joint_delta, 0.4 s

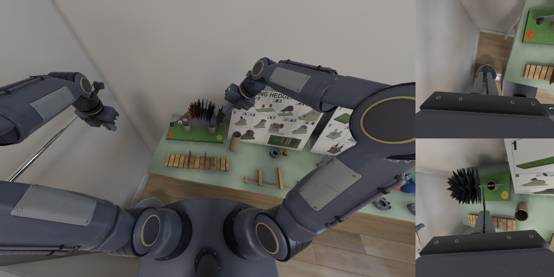R joints -18 20 -6 91 8 57 14, 498 -80 257, 18 45 -87, -7 -88 -47, 2. L joints -1 4 -16 98 -25 63 -14, 415 400 240, 16 12 -98, -8 -99 -14, 7. Torso joints 479. Base. Head 0 54. Camera 44 0 682, 58 0 -81, 0 -100 0

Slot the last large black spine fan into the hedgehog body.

R530614502365513521475499 L500498500501500500500501 B500500500 E500500
